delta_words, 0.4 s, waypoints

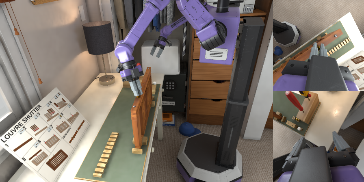R 108 544 1509, -50 81 -32, -43 10 90, 94. L -32 458 765, 23 91 -35, -83 0 -56, 12. Base. Camera 746, -4 50 86, 100 9 0

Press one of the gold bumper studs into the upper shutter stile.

R right 0 L down 4 tipaway 0 close 11 B500500500
